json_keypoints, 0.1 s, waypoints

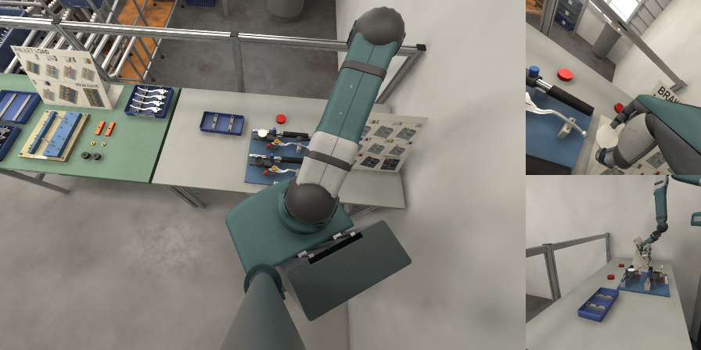R 343 -285 161, 0 0 -100, 68 -74 0, 26, tips 15 18 124, 15 73 125, 6 43 68. Base. Head -25 68. Camera -8 149 1002, 34 -16 -93, -42 -91 0
{"arm": {"points": [342.7, -285.3, 280.8, 327.2, -268.6, 160.8, 358.0, -302.1, 160.8], "thumb": [14.9, 17.5, 124.3], "index": [14.8, 72.8, 125.1], "middle": [6.3, 43.4, 68.1]}, "base": [0.0, 0.0, 0.000], "head": [-0.437, 1.188]}

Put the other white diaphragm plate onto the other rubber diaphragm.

{"arm": {"points": [363.3, -258.5, 290.0, 348.9, -245.2, 170.6, 372.3, -266.8, 169.6], "thumb": [15.0, 23.0, 123.7], "index": [15.2, 67.6, 124.4], "middle": [6.3, 43.4, 69.2]}, "base": [-1.2, 0.0, -0.001], "head": [-0.434, 1.183]}
